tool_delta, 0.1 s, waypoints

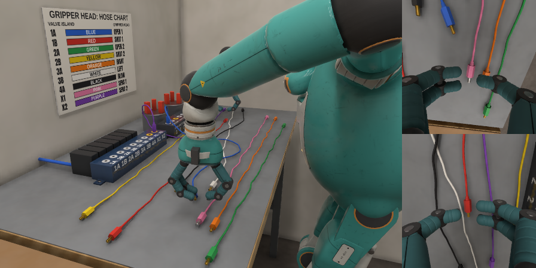R 100 340 1307, -4 100 -5, -94 -2 34, 20, tips 0 -19 129, 12 18 131, -12 18 131. L -2 340 582, 0 100 7, 96 2 -27, 20, tips 0 19 129, 12 -18 131, -12 -18 131. Base. Camera 391, 0 32 95, 100 1 0

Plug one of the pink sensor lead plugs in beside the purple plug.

R495496511502494499499t500500501i500499499m500501500 L492506510499495501501t500500500i500500500m500499500 B500500500
